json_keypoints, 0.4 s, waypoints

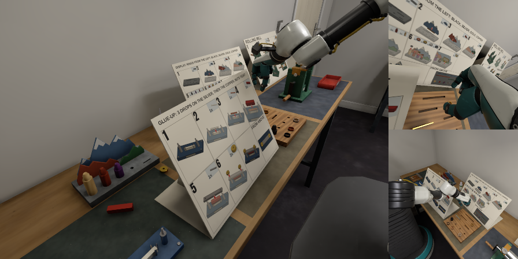R 507 -411 1062, 10 -8 -99, 87 -49 12, 23, tips 15 20 124, 15 73 125, 6 44 74, -10 40 66, -21 39 60. Base. Camera 128 302 1345, 61 -59 -52, -71 -70 -4
{"arm": {"points": [494.8, -402.2, 1181.1, 488.0, -400.9, 1059.3, 525.3, -421.8, 1064.6], "thumb": [14.8, 20.5, 124.5], "index": [15.1, 73.4, 125.3], "middle": [6.4, 43.8, 74.5], "ring": [-9.8, 40.1, 65.9], "little": [-21.5, 38.8, 59.8]}, "base": [0.0, 0.0, 0.000]}

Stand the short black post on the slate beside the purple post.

{"arm": {"points": [406.9, -383.8, 1065.9, 388.3, -372.6, 945.8, 425.9, -394.7, 945.9], "thumb": [14.9, 19.9, 124.5], "index": [15.0, 73.4, 125.3], "middle": [6.3, 43.9, 74.5], "ring": [-9.9, 40.1, 66.0], "little": [-20.8, 38.8, 59.0]}, "base": [0.0, -0.1, 0.000]}
